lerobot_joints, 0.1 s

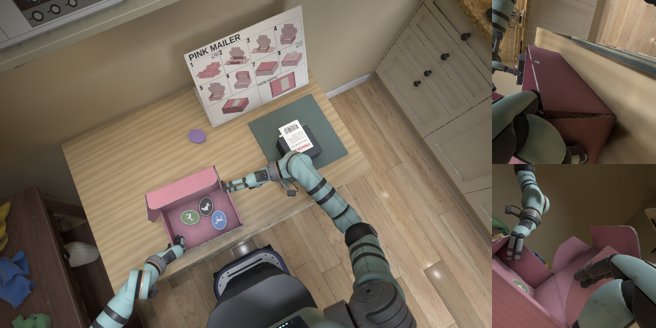R joints 18 28 -12 93 120 -78 -47, 439 -116 980, 13 60 -79, 16 77 62, 81, tips 13 -10 103, 17 88 104, 3 90 105. L joints 28 61 -58 117 -137 35 130, 384 154 899, 51 -2 -86, 3 100 -1, 3, tips 8 -31 104, 17 -46 103, 0 -46 104. Torso joints 352. Base. Camera 262 -54 1940, 24 -12 -96, -45 -89 0
{"right_j1.pos": 18.0, "right_j2.pos": 28.0, "right_j3.pos": -11.6, "right_j4.pos": 93.3, "right_j5.pos": 120.1, "right_j6.pos": -77.6, "right_j7.pos": -46.9, "right_grip.pos": 100, "right_thumb_x.pos": 12.9, "right_thumb_y.pos": -10.5, "right_thumb_z.pos": 103.1, "right_index_x.pos": 17.4, "right_index_y.pos": 88.4, "right_index_z.pos": 104.5, "right_middle_x.pos": 2.6, "right_middle_y.pos": 89.6, "right_middle_z.pos": 105.4, "left_j1.pos": 28.4, "left_j2.pos": 61.0, "left_j3.pos": -58.3, "left_j4.pos": 117.3, "left_j5.pos": -137.3, "left_j6.pos": 35.3, "left_j7.pos": 129.6, "left_grip.pos": 3, "left_thumb_x.pos": 7.7, "left_thumb_y.pos": -30.7, "left_thumb_z.pos": 103.5, "left_index_x.pos": 17.1, "left_index_y.pos": -45.6, "left_index_z.pos": 103.4, "left_middle_x.pos": 0.4, "left_middle_y.pos": -46.4, "left_middle_z.pos": 104.3, "t1.pos": 351.6, "forward.pos": 0.0, "left.pos": 0.0, "turn_left.pos": 0.0}

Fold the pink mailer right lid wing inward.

{"right_j1.pos": 17.3, "right_j2.pos": 30.1, "right_j3.pos": -9.8, "right_j4.pos": 92.3, "right_j5.pos": 123.7, "right_j6.pos": -80.0, "right_j7.pos": -47.9, "right_grip.pos": 100, "right_thumb_x.pos": 13.2, "right_thumb_y.pos": -9.7, "right_thumb_z.pos": 103.4, "right_index_x.pos": 17.6, "right_index_y.pos": 89.7, "right_index_z.pos": 104.0, "right_middle_x.pos": 2.6, "right_middle_y.pos": 89.7, "right_middle_z.pos": 105.4, "left_j1.pos": 28.4, "left_j2.pos": 60.3, "left_j3.pos": -59.2, "left_j4.pos": 115.5, "left_j5.pos": -136.5, "left_j6.pos": 34.5, "left_j7.pos": 128.6, "left_grip.pos": 0, "left_thumb_x.pos": 18.2, "left_thumb_y.pos": -67.1, "left_thumb_z.pos": 81.2, "left_index_x.pos": 15.9, "left_index_y.pos": -23.8, "left_index_z.pos": 91.4, "left_middle_x.pos": 4.4, "left_middle_y.pos": -33.2, "left_middle_z.pos": 97.6, "t1.pos": 351.2, "forward.pos": 0.0, "left.pos": 0.1, "turn_left.pos": 0.0}
